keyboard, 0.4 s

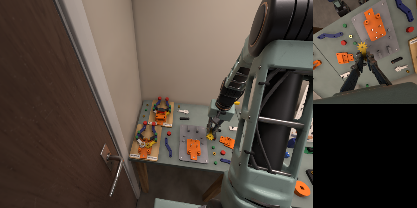R 279 644 428, 0 100 0, -95 0 32, 13. Base. Camera 1537, 0 73 69, 100 0 0

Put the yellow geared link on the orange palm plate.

> a18 s17 e16 x5
